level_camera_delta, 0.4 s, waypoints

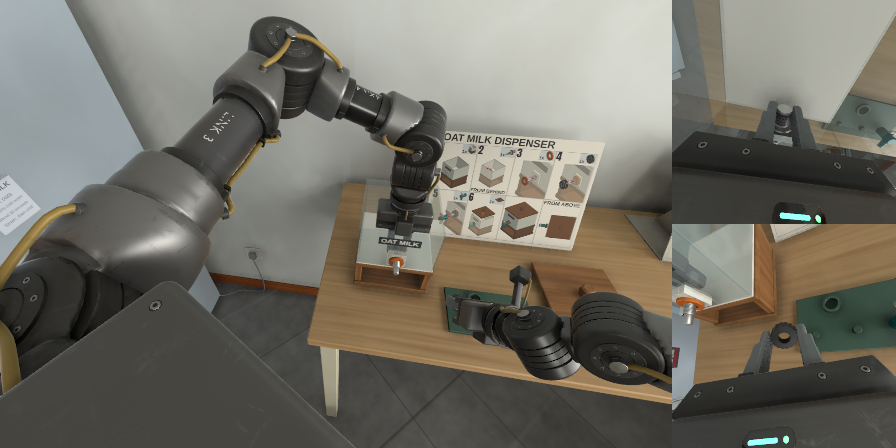R 262 550 315, -10 71 69, 98 18 -4, 34. L 141 516 437, -1 100 -7, 99 0 -16, 21. Base. Camera 654, 0 71 71, 100 0 0

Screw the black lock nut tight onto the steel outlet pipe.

R433482509553509498490 L500500499500500500479
